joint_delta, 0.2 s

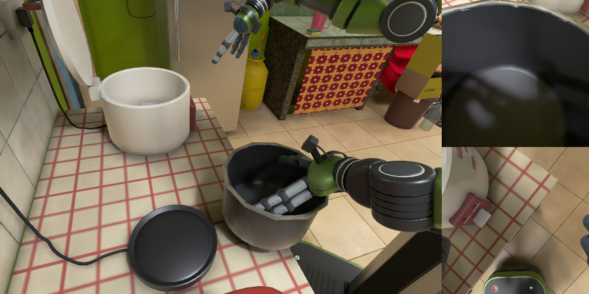R joints 9 10 89 50 -85 77, 609 -198 228, 38 11 -92, -2 -99 -13, 126, tips 0 -75 146, 12 74 147, -12 74 147. L joints -5 -40 102 78 -37 19, 329 144 122, 77 0 -63, 0 -100 0, 126, tips 0 81 142, 12 -92 138, -12 -91 138. Torso joints 826. Camera 296 524 507, 30 -71 -64, -89 -44 8

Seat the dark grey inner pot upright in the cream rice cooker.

L496465596424487596500t500541460i500468464m500467461
